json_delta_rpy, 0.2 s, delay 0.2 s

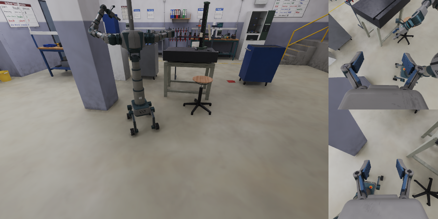R 421 -240 1171, 65 13 -75, 18 -98 -1, 68. L 424 96 1492, 23 -80 -56, -97 -20 -12, 96. Base. Camera -1870 275 1459, 79 -29 -54, -34 -94 0

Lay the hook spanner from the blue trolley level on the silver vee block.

{"base": {"forward": -51.6, "left": 10.9, "turn_left": 3.5}}
